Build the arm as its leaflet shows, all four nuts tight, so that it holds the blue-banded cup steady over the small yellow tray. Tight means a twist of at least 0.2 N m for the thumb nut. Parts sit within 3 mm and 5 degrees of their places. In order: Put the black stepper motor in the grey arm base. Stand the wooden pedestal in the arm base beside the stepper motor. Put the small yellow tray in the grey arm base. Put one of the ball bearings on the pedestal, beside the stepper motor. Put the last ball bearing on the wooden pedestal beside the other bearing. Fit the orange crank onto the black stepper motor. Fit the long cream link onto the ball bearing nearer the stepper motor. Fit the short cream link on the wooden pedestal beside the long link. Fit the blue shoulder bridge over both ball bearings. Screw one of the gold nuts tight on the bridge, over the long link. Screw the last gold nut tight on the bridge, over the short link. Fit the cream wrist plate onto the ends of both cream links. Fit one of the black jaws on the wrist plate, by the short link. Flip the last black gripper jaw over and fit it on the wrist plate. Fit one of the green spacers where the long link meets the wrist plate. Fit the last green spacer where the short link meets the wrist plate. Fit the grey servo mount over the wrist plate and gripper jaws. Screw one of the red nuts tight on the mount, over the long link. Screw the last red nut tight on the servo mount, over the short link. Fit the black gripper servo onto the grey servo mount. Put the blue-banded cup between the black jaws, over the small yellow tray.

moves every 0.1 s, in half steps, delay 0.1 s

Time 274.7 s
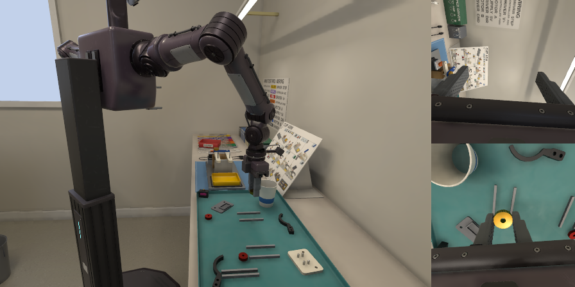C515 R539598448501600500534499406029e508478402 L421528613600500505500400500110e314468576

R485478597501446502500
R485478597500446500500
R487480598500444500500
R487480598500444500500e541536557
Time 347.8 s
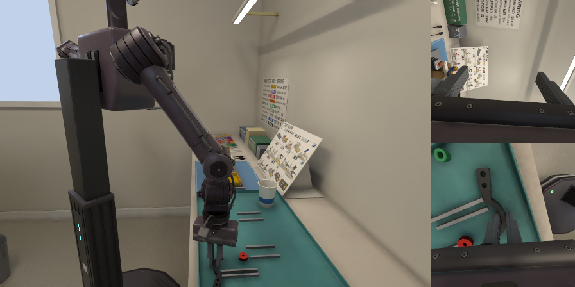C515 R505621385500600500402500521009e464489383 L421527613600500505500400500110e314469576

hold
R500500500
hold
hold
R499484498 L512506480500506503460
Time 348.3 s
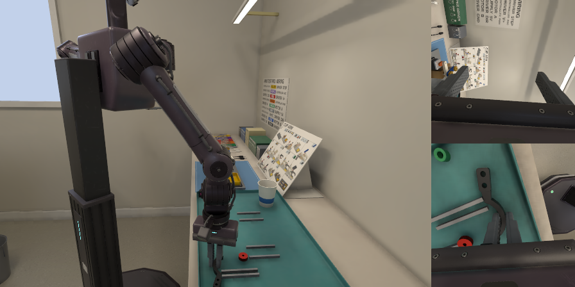C515 R505621385500600500402500521009e464489383 L421527613600500505500400500110e314469576

R500466503500498500500 L526514459501512507460
R505454516500484500500e490468498 L538520441502516509460
R513450536500468500500 L543524432502520509500
R520456551500452500500 L546524430500522510460
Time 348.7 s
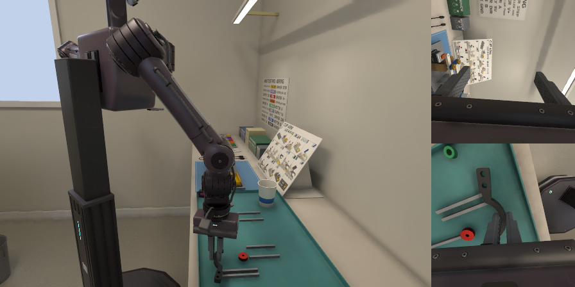C515 R506615386500600500401500516009e462484382 L427530605600504498504400499097e314469577

R525464562501440502500 L546524430502524509460
R527468568501436502500 L546524430501524507465
R527470568500436500500e538480508 L545524428499524506500
R526470567502436499500e532484508 L543524426500524503500
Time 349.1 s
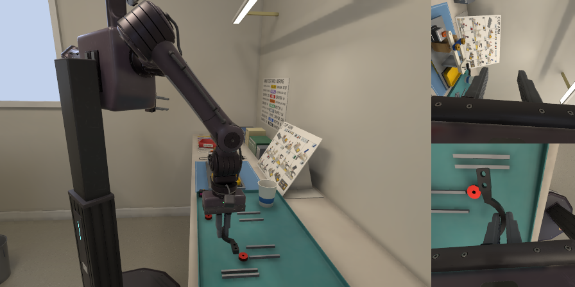C515 R511606399499600500403499474009e469477383 L437536589597510480510401498040e316475581

R526470567502436499500e533488509 L542522428500524503500
R526470567500436500500e540490511 L542520428500524500500
R526470567500436500500e537494511 L542520428499524498500
R521470568500436500500e534496511 L545522428499522498500
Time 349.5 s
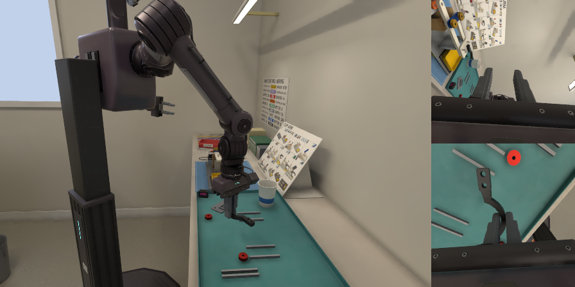C515 R517600414500600500427500431009e477474386 L447541573592511463511401496033e320488586

R517470566500436500500e537498514 L543522429497522497500
R513470567500436500500e533502512 L543520426496524495500
R507470566500436500500 L545520425496522495500
R506470567502438499500 L550520421497520493500
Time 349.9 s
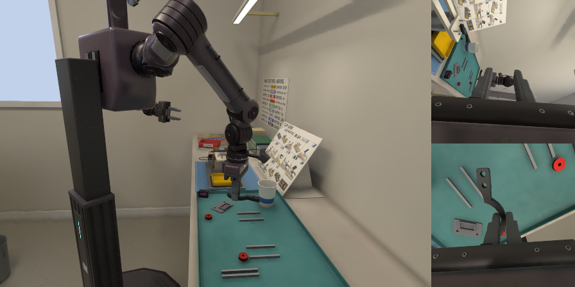C515 R521593429500600500469500405009e485473388 L458546557584508447507400497033e329504590

R503470564500438500500 L556524419497518493500
R500470567500436500500 L561524420498516494500
R498470568500436500500 L564522423496512495500
R494470566500436500500 L560520431497506497500e576552492
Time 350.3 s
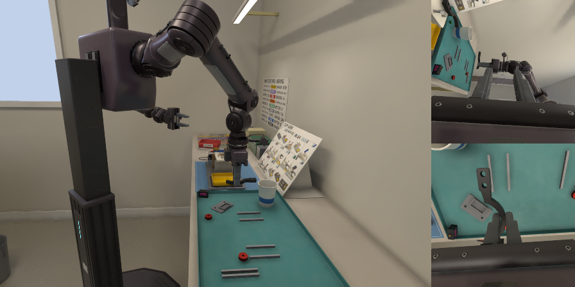C515 R523587444500600500517500401009e492474392 L471551540576502435502400499033e345521591

R490470567501436502500e538524521 L553518442
R488468568500436500500 L534512462500500500500
R488468568500436500500 L515506480
R486468568500438500500 L503500495
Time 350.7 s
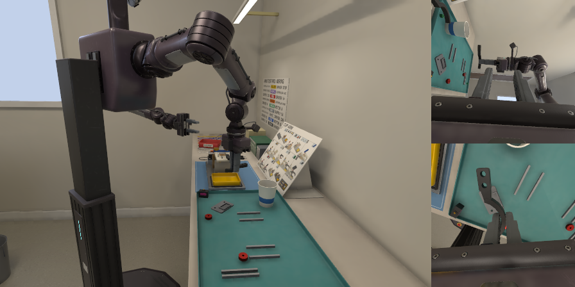C515 R522579461500600500567500425009e503479398 L483555527574500433500400500033e359532589

R484470569500438500500
R483470568500436500500
R483470568500436500500
R482468566500436500500
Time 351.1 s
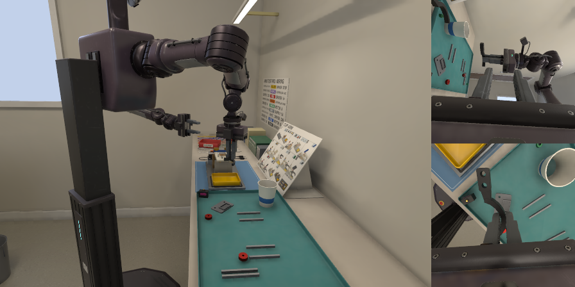C515 R519574474500600500592500460009e511483405 L484556527574500433500400500033e360532589

R480470565500438500500
R483476555500448500500e538500554 Le503498500
R484480544500460500500e531488545
R487480538502464499500e528482544
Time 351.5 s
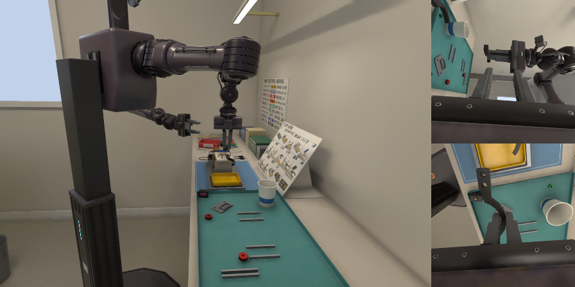C515 R515567489500600500600500507009e521485419 L484556527574500433500400500033e360532589

R483480539500462500500e526480548 Le504498499
R479476553501450502500e527476563
R477470564500440500500e532470575
R474468570500436500500e526458587
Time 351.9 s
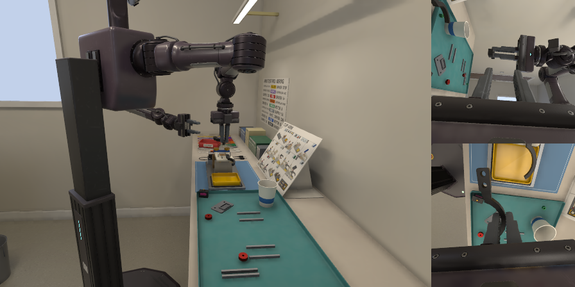C515 R512563498500600501594500535009e526482427 L484556526574500433500400500033e360531589

R474472567500438500500e518446583
R477474554500448500500e508446571
R482480538500462500500e503456549
R488490517502482499500e500476526
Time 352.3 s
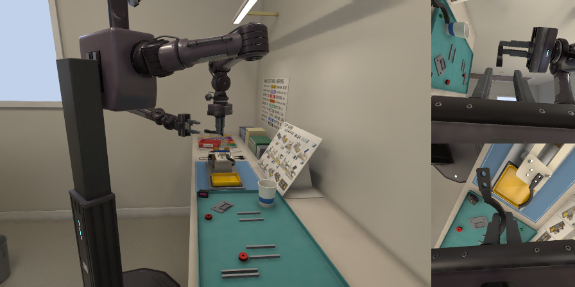C515 R508557512500600500569500573009e530471444 L484556527574500433500400500033e360532589

R495496504503496500500 L497500497
hold
R500500497500500500500
R499500498
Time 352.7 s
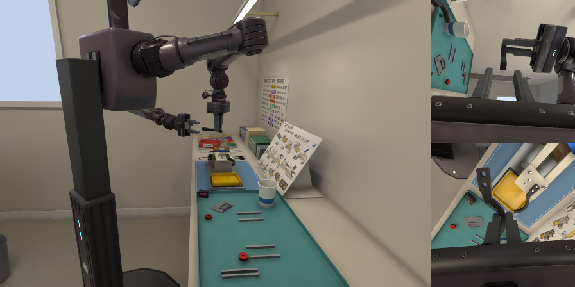C515 R507556514500600501562500578009e529468447 L484556527574500433500400500033e360532589

hold
L495498504
hold
hold
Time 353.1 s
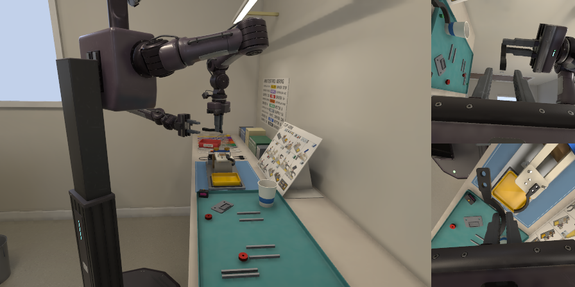C515 R507556514500600500562500578009e529468447 L484556527574500433500400500033e360531589

hold
L507500492
L515498483
L521498478
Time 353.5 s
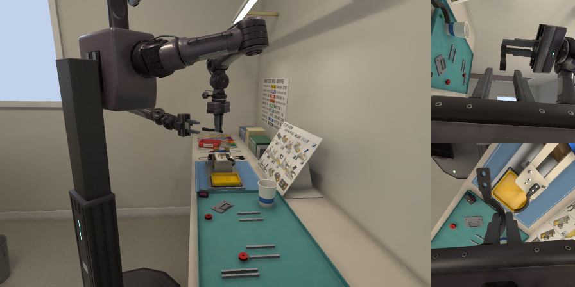C515 R507556514500600500562500578009e529468447 L484556527574500433500400500033e360532589

L522498477
L523498474
L521498475502498499500
L516496482
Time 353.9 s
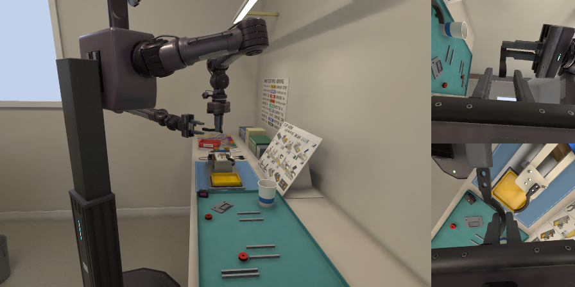C515 R507556514500600500562500578009e529468447 L490556522574500433500400500033e366535587

L510498490
hold
hold
L496498501500500500473
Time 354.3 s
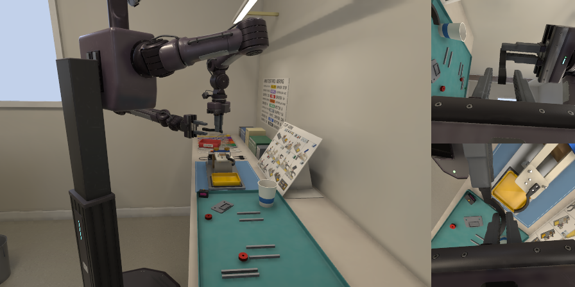C515 R507556514500600500562500578009e529468447 L493555519575500433500400500033e369536586

hold
hold
hold
hold
hold
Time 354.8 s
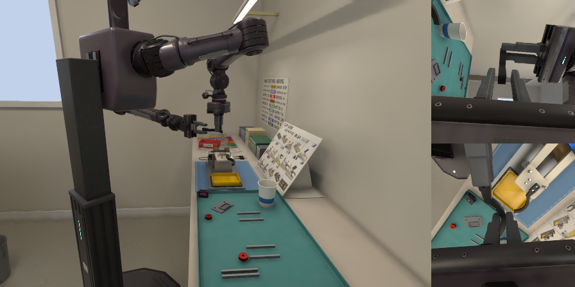C515 R507556514500600500562500578009e529468447 L493555519575500433500400500018e369536586

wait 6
L497496497
hold
hold
hold
R497500500500500500513
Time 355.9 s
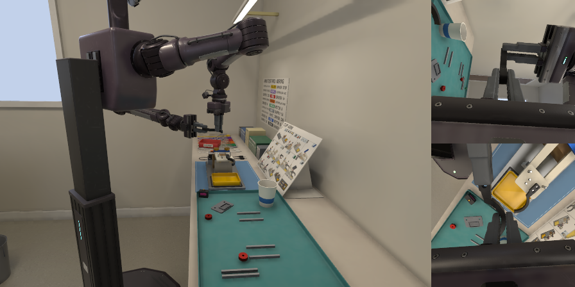C515 R507556514500600500562500578009e529468447 L493555519575501434500400500012e369536586

hold
hold
hold
hold
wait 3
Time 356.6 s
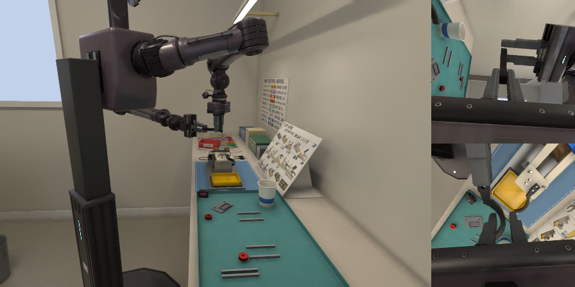C515 R507556514499600500562500578022e529468447 L493555519575500433500400500012e369536586

R497488500
R497470500e494474502
R497454500e489456499
R496444501e485448497
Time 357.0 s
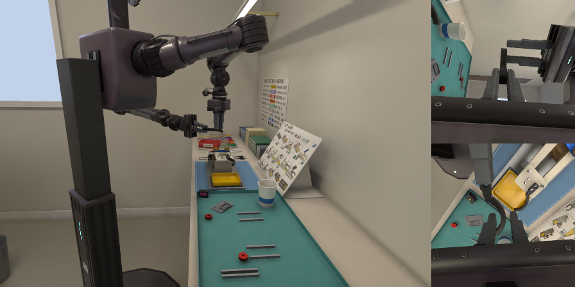C515 R507551514500600500562500578022e528463446 L493555519575500433500400500012e369536586

R490454498500510500500e483452498 L494500499483500517500
R481478492499528498500e490472503 L496498501451500545500
R474496490499542498500e498492504 L497498500431500561500
R474500490500546500500e501500504 L499500498425500566500
